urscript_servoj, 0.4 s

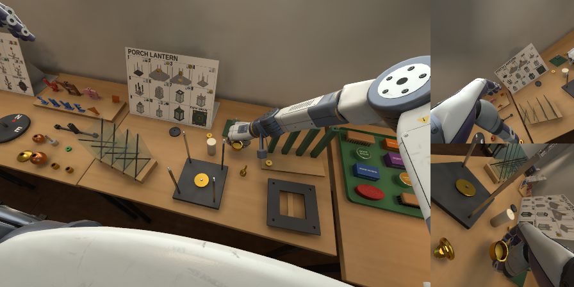R joints 93 3 -146 74 -160 -11 -117, 568 35 817, 21 0 -98, 1 100 0, 23, tips 15 20 124, 15 71 125, 6 45 62, -10 42 57, -22 41 51. L joints -4 78 58 114 89 -109 15, 359 485 1268, 0 0 -100, -100 0 0, 96, tips 15 12 123, 21 -106 124, 4 -106 125, -13 -107 122, -28 -104 102. Torso joints 754. Base. Head 14 55. Camera 121 17 1454, 56 14 -82, 24 -97 0
servoj([1.6228, 0.0528, -2.5505, 1.2884, -2.7839, -0.1947, -2.0430]) # right
rq_move(194) # right
set_thumb([0.015, 0.020, 0.124]) # right
set_index([0.015, 0.071, 0.125]) # right
set_middle([0.006, 0.045, 0.062]) # right
set_ring([-0.010, 0.042, 0.057]) # right
set_little([-0.022, 0.041, 0.051]) # right
servoj([-0.0668, 1.3701, 1.0123, 1.9983, 1.5502, -1.8959, 0.2693]) # left
rq_move(0) # left
set_thumb([0.015, 0.012, 0.123]) # left
set_index([0.021, -0.106, 0.124]) # left
set_middle([0.004, -0.106, 0.125]) # left
set_ring([-0.013, -0.107, 0.122]) # left
set_little([-0.028, -0.104, 0.102]) # left
set_torso([0.754])
set_base([0.000, 0.000, 0.0000])
set_head([0.2398, 0.9610])

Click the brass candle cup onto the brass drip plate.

servoj([1.8557, 0.0333, -2.5717, 1.4696, -2.7467, -0.2285, -1.9733]) # right
rq_move(233) # right
set_thumb([0.016, 0.037, 0.121]) # right
set_index([0.017, 0.055, 0.121]) # right
set_ring([-0.011, 0.042, 0.056]) # right
set_little([-0.022, 0.042, 0.050]) # right
set_base([0.000, 0.000, -0.0001])
